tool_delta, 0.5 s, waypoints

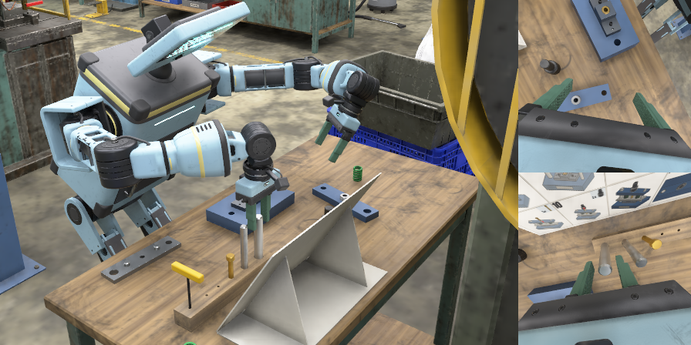R -7 797 1295, 0 100 0, -61 0 -79, 40. L 188 784 1664, -47 88 -11, -24 0 97, 110. Base. Camera 940, 0 46 89, 100 1 0

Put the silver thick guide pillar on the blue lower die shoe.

R499501516501500500500 L491501492499503502500 B500500500
